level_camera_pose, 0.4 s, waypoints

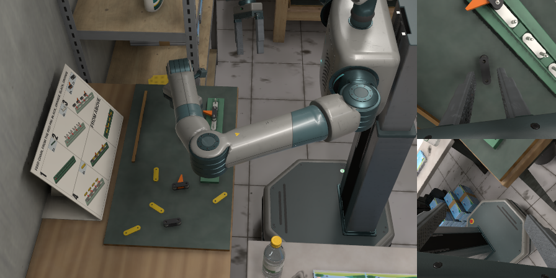R 110 1391 1482, 5 73 -68, -48 61 63, 128. L -119 1425 1162, 1 100 0, 76 -1 -65, 36. Base. Camera 1496, -2 79 61, 100 3 0
R528848620505573432452561563128 L470856541501600500576499435036 B500500500

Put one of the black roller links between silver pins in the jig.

L470867541500600500574500433036
